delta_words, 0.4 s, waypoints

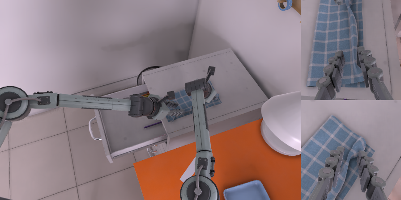R 240 800 529, 39 82 42, 73 0 -68, 25. L 98 795 458, 61 70 36, 51 0 -86, 25. Camera 962, -1 85 53, 100 1 0

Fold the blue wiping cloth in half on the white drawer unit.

R right 6 up 18 near 3 tipaway 2 ccw 4 tipright 2 L up 23 tipaway 0
